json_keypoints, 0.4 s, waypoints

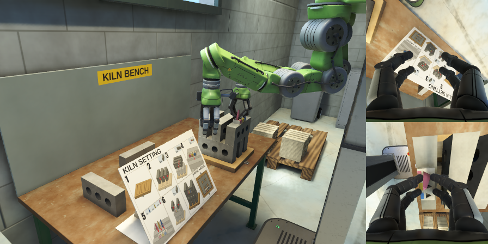R 404 83 268, -4 2 -100, 100 -3 -4, 12, tips 18 -14 146, 18 14 146, -18 20 146, -18 -20 147. L 356 501 344, 0 0 -100, -60 80 0, 57, tips 19 36 146, 18 -37 147, -18 -36 147, -18 36 147. Base. Camera -46 1249 681, 53 -77 -35, -82 -58 3
{"right": {"points": [408.7, 80.3, 387.5, 388.4, 83.2, 268.2, 420.2, 82.3, 267.0], "thumb": [17.6, -13.8, 145.8], "index": [18.4, 14.0, 146.1], "middle": [-18.4, 20.0, 146.4], "ring": [-18.4, -20.4, 146.6]}, "left": {"points": [355.7, 500.2, 463.6, 332.6, 531.4, 343.7, 378.7, 469.7, 343.5], "thumb": [18.5, 36.5, 146.2], "index": [18.4, -36.6, 146.9], "middle": [-18.4, -36.3, 146.7], "ring": [-18.4, 36.3, 147.0]}, "base": [0.0, 0.0, 0.000]}

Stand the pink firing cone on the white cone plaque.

{"right": {"points": [409.7, 78.9, 387.6, 383.8, 83.4, 268.8, 424.4, 82.0, 266.8], "thumb": [17.5, -18.6, 145.8], "index": [18.4, 19.0, 145.7], "middle": [-18.4, 22.4, 146.4], "ring": [-18.4, -20.9, 146.6]}, "left": {"points": [355.0, 500.1, 463.4, 331.9, 531.2, 343.5, 377.9, 469.6, 343.3], "index": [18.4, -36.5, 146.9], "middle": [-18.4, -36.2, 146.7], "ring": [-18.4, 34.4, 145.6]}, "base": [0.2, 0.2, 0.000]}
